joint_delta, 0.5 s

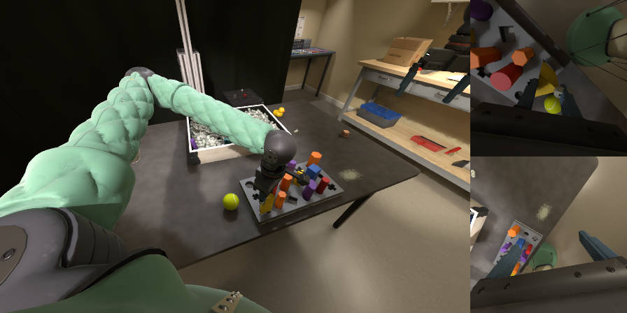R joints 91 45 -65 90 -90 115 -135, 834 -305 399, 0 0 -100, 0 -100 0, 110. L joints 95 39 -99 142 87 -84 -4, 453 62 141, 0 0 -100, -96 28 0, 40. Torso joints 580. Base. Head 24 42. Camera 139 33 595, 67 30 -68, 41 -91 0

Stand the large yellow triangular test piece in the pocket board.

L498496496502491499506489 B500500500
